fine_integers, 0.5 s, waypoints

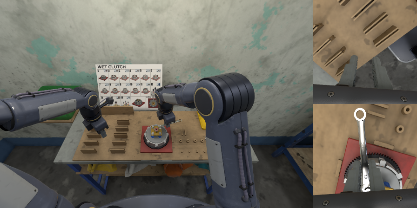R 501 -65 106, 4 -10 -99, -94 -35 0, 12. L 413 246 164, 0 0 -100, -71 -70 0, 24. Base. Camera 54 0 724, 70 -1 -72, -1 -100 0
50144,-6457,10602,25332,-17542,1356,1197,41268,24605,16357,28967,-12156,-9,2383,0,0,0

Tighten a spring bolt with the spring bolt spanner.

49170,-6702,10675,22982,-20371,1263,24,41280,24590,16354,29031,-12068,45,2383,3,17,0
